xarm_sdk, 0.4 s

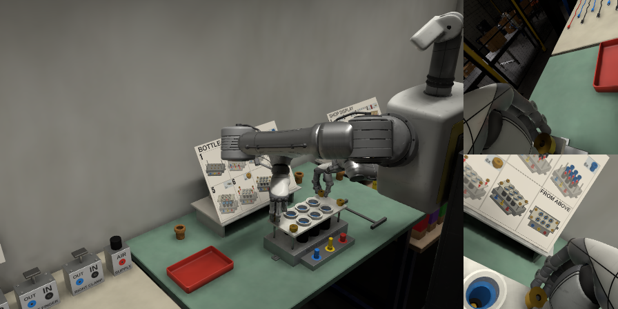R 488 -138 145, 0 0 -100, 98 -18 0, 21, tips 15 31 134, 26 69 136, 6 67 136, -11 46 60. L 490 123 146, 0 0 -100, 71 -71 0, 22, tips 15 -31 134, 26 -68 136, 7 -69 135, -11 -47 60. Base. Camera -432 1122 1016, 69 -59 -42, -66 -75 -1
right.set_servo_cartesian([487.7, -138.1, 145.3, -179.8, -0.2, 79.7])
right.set_gripper_position(176)
right.move_thumb(15.2, 30.5, 134.4)
right.move_index(25.8, 69.1, 136.3)
right.move_middle(6.3, 67.2, 135.8)
right.move_ring(-11.1, 46.3, 60.5)
left.set_servo_cartesian([490.5, 123.3, 146.0, -179.9, 0.2, 45.1])
left.set_gripper_position(178)
left.move_thumb(15.3, -30.7, 133.9)
left.move_index(26.2, -68.4, 135.6)
left.move_middle(6.7, -68.8, 135.4)
left.move_ring(-10.8, -46.7, 60.4)
base.move(0.0, 0.0, 0.0)

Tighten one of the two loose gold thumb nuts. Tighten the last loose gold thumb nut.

right.set_servo_cartesian([486.0, -136.3, 145.8, -179.8, -0.2, 85.6])
right.set_gripper_position(204)
right.move_thumb(15.0, 28.3, 134.6)
right.move_index(25.8, 70.1, 136.3)
right.move_middle(6.2, 69.5, 136.3)
right.move_ring(-11.1, 45.8, 60.4)
left.set_servo_cartesian([490.2, 120.7, 145.9, -180.2, 0.4, 50.2])
left.set_gripper_position(204)
left.move_thumb(15.1, -28.6, 133.6)
left.move_index(26.2, -69.4, 135.6)
left.move_middle(6.8, -71.2, 134.9)
left.move_ring(-10.8, -46.8, 60.4)
